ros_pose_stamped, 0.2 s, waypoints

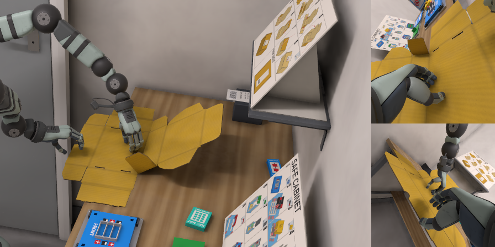R 472 102 809, 41 22 -89, 80 38 46, 40, tips 13 13 104, 17 66 105, 3 65 105, -10 66 102. L 639 181 797, 6 10 -99, -63 78 4, 32, tips 13 -18 104, 18 -65 105, 4 -61 105, -10 -61 102. Base. Camera 898 -1205 1812, -5 84 -54, 99 13 10
right_pose: {position: {x: 0.4725, y: 0.1017, z: 0.8086}, orientation: {x: 0.515, y: 0.824, z: 0.205, w: 0.119}}
right_gripper: {position: 0.0402}
right_thumb: {thumb_x: 0.0126, thumb_y: 0.0130, thumb_z: 0.1043}
right_index: {index_x: 0.0175, index_y: 0.0659, index_z: 0.1053}
right_middle: {middle_x: 0.0032, middle_y: 0.0655, middle_z: 0.1053}
right_ring: {ring_x: -0.0104, ring_y: 0.0664, ring_z: 0.1023}
left_pose: {position: {x: 0.6387, y: 0.1810, z: 0.7966}, orientation: {x: -0.332, y: 0.942, z: 0.035, w: 0.045}}
left_gripper: {position: 0.0321}
left_thumb: {thumb_x: 0.0126, thumb_y: -0.0183, thumb_z: 0.1043}
left_index: {index_x: 0.0177, index_y: -0.0653, index_z: 0.1052}
left_middle: {middle_x: 0.0035, middle_y: -0.0607, middle_z: 0.1052}
left_ring: {ring_x: -0.0104, ring_y: -0.0614, ring_z: 0.1023}
base: {forward: 0.0000, left: 0.0000, turn_left: 0.000}

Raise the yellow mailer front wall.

right_pose: {position: {x: 0.4733, y: 0.1099, z: 0.7809}, orientation: {x: 0.510, y: 0.822, z: 0.218, w: 0.133}}
right_gripper: {position: 0.0400}
right_thumb: {thumb_x: 0.0127, thumb_y: 0.0127, thumb_z: 0.1043}
right_index: {index_x: 0.0174, index_y: 0.0661, index_z: 0.1053}
right_ring: {ring_x: -0.0102, ring_y: 0.0667, ring_z: 0.1022}
left_pose: {position: {x: 0.6376, y: 0.1804, z: 0.7855}, orientation: {x: -0.333, y: 0.941, z: 0.045, w: 0.040}}
left_gripper: {position: 0.0398}
left_thumb: {thumb_x: 0.0127, thumb_y: -0.0182, thumb_z: 0.1043}
left_index: {index_x: 0.0187, index_y: -0.0788, index_z: 0.1062}
left_middle: {middle_x: 0.0036, middle_y: -0.0609, middle_z: 0.1053}
left_ring: {ring_x: -0.0104, ring_y: -0.0613, ring_z: 0.1023}
base: {forward: -0.0001, left: -0.0001, turn_left: 0.000}
